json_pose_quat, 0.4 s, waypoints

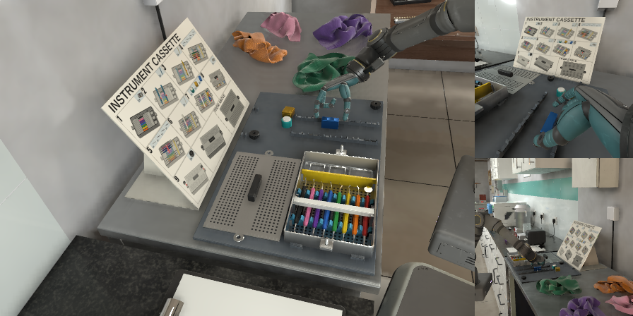R 488 17 48, -19 62 -77, 95 30 1, 40, tips 12 3 105, 13 75 106, 5 37 62. Base. Camera 189 779 642, 48 -57 -67, -82 -56 -11
{"arm": {"position": [0.488, 0.017, 0.048], "rotation": [0.274, -0.555, -0.758, -0.205], "gripper": 0.040, "thumb": [0.012, 0.003, 0.105], "index": [0.013, 0.075, 0.106], "middle": [0.005, 0.037, 0.062]}, "base": [0.000, 0.000, 0.000]}

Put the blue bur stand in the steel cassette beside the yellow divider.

{"arm": {"position": [0.489, 0.017, 0.036], "rotation": [0.273, -0.557, -0.758, -0.202], "gripper": 0.029, "thumb": [0.013, 0.008, 0.105], "index": [0.013, 0.071, 0.106], "middle": [0.005, 0.037, 0.061]}}
